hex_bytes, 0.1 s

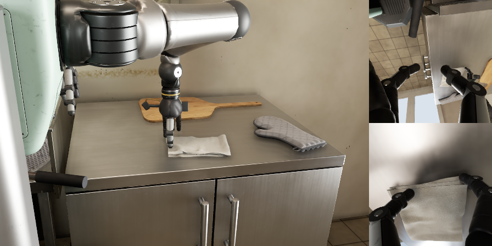R -35 494 1102, 2 100 -5, 2 5 100, 114, tips 0 -38 144, 23 57 147, 0 94 136, -23 95 135. L -275 272 852, 18 97 17, -6 -16 99, 36, tips 0 28 145, 23 -102 130, 0 -26 147, -23 -103 129. Camera 521, 1 37 93, 100 -2 0

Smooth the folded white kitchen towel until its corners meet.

8027FE8267F280A80217A800800800800800800800800800800800800800800800800800800B66800800800800800800800800800800800800
